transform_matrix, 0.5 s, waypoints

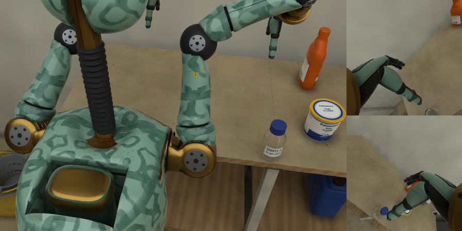R 343 -331 451, 2 4 -100, 100 -2 2, 81, tips 13 -10 103, 18 89 104, 3 89 105. L 442 -22 441, 0 0 -100, -100 0 0, 81, tips 13 10 103, 20 -89 104, 5 -89 105. Camera -389 -198 892, 71 10 -70, 15 -99 2
right matrix: 0.019 1.000 0.017 0.343 0.999 -0.020 0.037 -0.331 0.037 0.017 -0.999 0.451; gripper: 0.081; thumb: 0.013 -0.010 0.103; index: 0.018 0.089 0.104; middle: 0.003 0.089 0.105
left matrix: 0.001 -1.000 -0.002 0.442 -1.000 -0.001 0.001 -0.022 -0.001 0.002 -1.000 0.441; gripper: 0.081; thumb: 0.013 0.010 0.103; index: 0.020 -0.089 0.104; middle: 0.005 -0.089 0.105

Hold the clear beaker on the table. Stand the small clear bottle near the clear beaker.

right matrix: 0.163 0.964 0.209 0.341 0.914 -0.227 0.335 -0.382 0.370 0.137 -0.919 0.341
left matrix: 0.032 -0.999 0.020 0.440 -0.999 -0.032 0.006 -0.018 -0.005 -0.020 -1.000 0.428
